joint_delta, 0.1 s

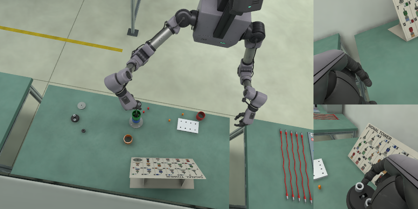R joints 42 38 83 74 -107 -19, 546 -402 317, -25 25 -93, 77 63 -3, 34, tips 16 14 124, 23 79 126, 5 45 63, -12 43 56, -28 40 51. L joints 1 16 122 24 -83 23, 470 279 160, -1 -30 -95, -99 -10 4, 14, tips 15 -26 125, 22 -67 126, 5 -43 74, -11 -40 66, -27 -37 59. Torso joints 481. Base. Camera 1042 -317 1452, -42 3 -91, -15 98 10

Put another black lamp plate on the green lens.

R487497494494513486485t504521497i498479496m500500500r500500500l500500500 L500500500500500500501t500500500i500500500m500500500r500500500l500500500 B500500500
